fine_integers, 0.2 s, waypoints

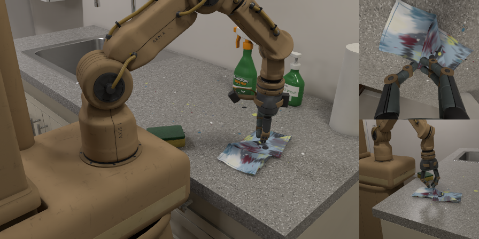R 412 -111 62, 7 6 -100, 77 63 9, 4, tips 0 -9 123, 10 8 123, -10 8 123. Camera -255 -535 505, 60 65 -46, 73 -68 0
41205,-11101,6209,13210,28055,1274,350,0,-946,12250,967,845,12292,-967,843,12296

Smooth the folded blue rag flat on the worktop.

41121,-11256,5832,13309,28000,1268,388,0,-939,12254,967,854,12254,-967,812,12297
